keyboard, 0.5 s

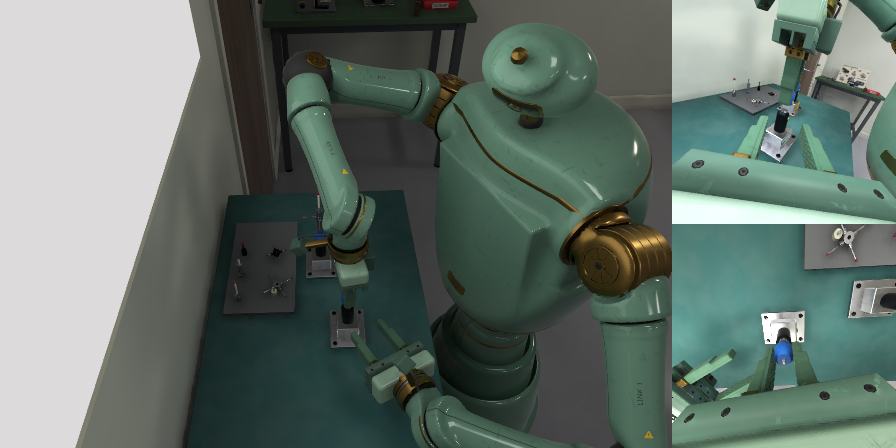R 15 779 600, 0 100 0, -21 0 98, 24. L 53 799 528, -48 10 87, 87 0 49, 44. Base. Camera 895, -1 70 71, 100 1 0

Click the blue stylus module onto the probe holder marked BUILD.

R> f16 s1 x23
